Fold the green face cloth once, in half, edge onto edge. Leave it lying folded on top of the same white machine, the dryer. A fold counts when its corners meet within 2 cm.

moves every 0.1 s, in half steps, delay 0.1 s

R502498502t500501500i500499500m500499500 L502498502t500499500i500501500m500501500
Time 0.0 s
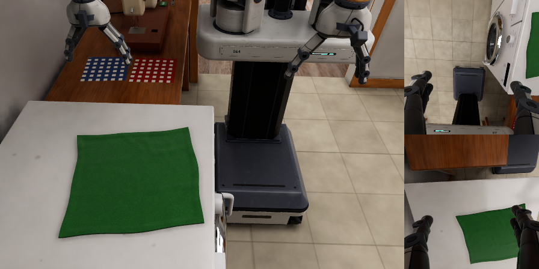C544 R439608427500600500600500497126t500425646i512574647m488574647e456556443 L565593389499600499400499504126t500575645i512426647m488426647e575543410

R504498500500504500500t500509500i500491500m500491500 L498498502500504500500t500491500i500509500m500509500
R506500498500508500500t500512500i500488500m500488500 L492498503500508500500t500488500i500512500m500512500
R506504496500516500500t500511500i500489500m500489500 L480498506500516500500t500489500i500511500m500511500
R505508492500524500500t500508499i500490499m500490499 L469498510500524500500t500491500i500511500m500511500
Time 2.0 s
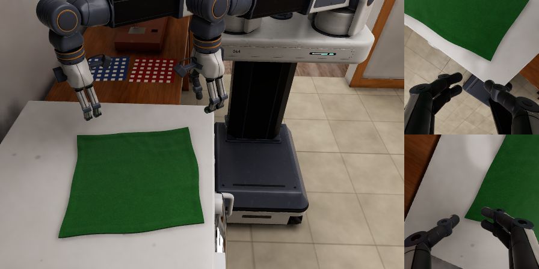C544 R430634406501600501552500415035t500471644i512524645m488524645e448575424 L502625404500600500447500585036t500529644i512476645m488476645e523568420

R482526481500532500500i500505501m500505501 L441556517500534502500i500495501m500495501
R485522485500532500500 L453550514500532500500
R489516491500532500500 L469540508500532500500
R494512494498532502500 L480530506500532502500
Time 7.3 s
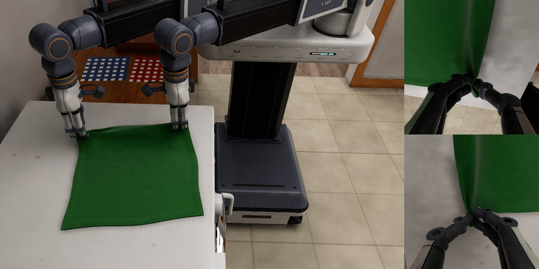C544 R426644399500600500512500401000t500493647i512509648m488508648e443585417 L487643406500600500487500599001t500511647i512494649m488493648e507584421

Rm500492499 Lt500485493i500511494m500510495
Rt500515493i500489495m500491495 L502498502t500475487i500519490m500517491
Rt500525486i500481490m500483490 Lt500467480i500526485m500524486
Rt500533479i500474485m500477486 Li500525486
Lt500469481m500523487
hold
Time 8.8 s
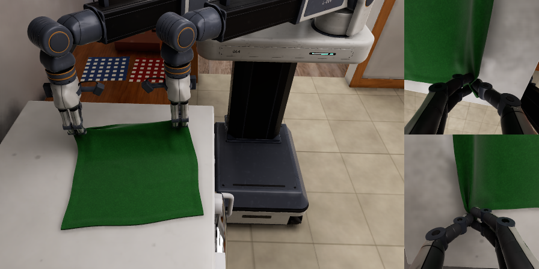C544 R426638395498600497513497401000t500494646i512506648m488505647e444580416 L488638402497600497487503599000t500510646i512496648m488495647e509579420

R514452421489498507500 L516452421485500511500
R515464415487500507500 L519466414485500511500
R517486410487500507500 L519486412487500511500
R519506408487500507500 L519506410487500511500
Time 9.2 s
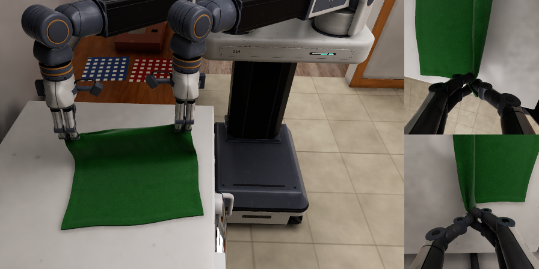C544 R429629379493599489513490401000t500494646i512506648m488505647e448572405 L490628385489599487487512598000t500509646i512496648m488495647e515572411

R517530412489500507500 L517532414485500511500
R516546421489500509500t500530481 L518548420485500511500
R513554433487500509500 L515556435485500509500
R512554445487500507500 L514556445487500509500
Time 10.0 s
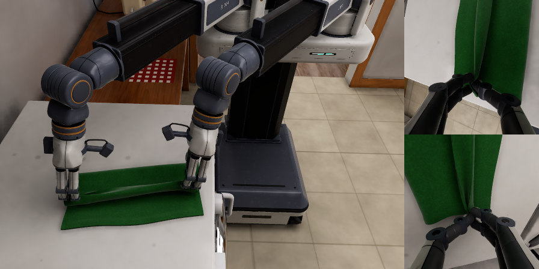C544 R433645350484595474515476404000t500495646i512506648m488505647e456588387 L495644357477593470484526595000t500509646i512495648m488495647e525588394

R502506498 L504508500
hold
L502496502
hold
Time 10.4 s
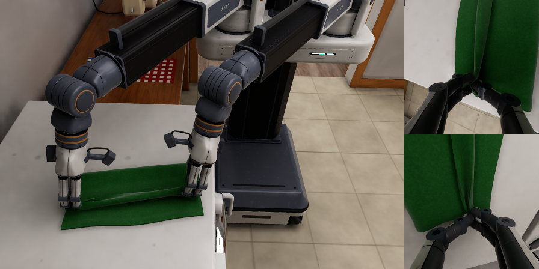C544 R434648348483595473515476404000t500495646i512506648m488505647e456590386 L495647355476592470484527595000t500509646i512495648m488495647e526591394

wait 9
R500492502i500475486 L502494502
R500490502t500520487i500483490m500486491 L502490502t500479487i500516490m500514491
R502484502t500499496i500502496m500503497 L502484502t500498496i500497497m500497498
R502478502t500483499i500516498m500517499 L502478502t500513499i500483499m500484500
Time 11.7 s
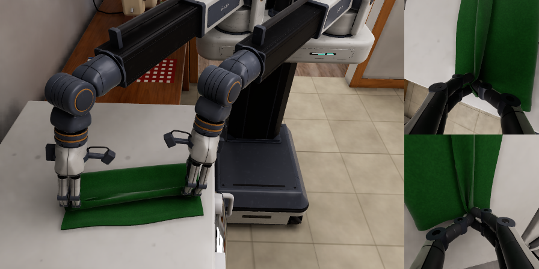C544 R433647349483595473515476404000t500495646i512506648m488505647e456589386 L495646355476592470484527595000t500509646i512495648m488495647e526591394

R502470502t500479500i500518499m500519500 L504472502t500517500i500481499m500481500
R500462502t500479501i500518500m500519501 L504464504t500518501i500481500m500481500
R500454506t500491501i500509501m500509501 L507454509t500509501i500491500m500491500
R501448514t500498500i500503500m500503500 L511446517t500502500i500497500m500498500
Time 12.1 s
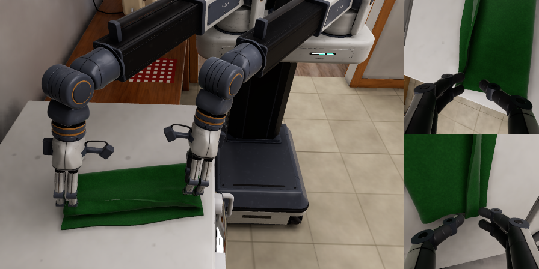C544 R433642349483595473515476404028t500476645i512522646m488522646e456585386 L495641355476592470484527595029t500524645i512478646m488478646e526586394

R500444526 L522446530i500501500
R497444536i500499500m500499500 L533446542t500498500
R496454546t500501500 L542454551
R496464548 L544464555
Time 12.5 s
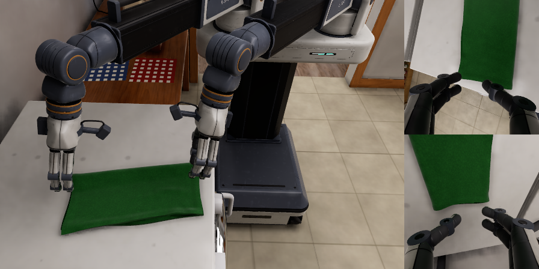C544 R433632353483595473515476404034t500474645i512525646m488525646e456576391 L499631361476592470484527595033t500526645i512475646m488476646e530577399

R497476542 L540478549
R497484532 L531486538
R498492520 L518492521
hold
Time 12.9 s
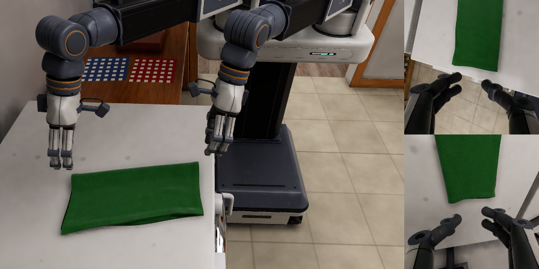C544 R432627362483595473515476404032t500475645i512524646m488524646e455572399 L507626370475592469484527595032t500525645i512476646m488476646e538574409

R502498502 L502498502
hold
hold
hold
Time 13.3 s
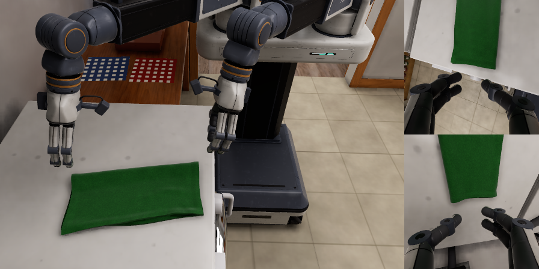C544 R432627362483595473515476404032t500475645i512524646m488524646e455572399 L508626371476592470484527595032t500525645i512476646m488476646e539573409

hold
hold
hold
hold
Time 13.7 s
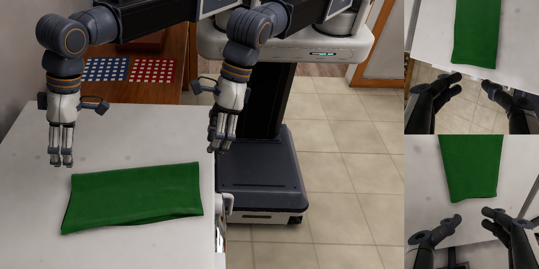C544 R432627362483595473515476404032t500475645i512524646m488524646e455572399 L508626371476592470484527595032t500525645i512476646m488476646e539573409

done
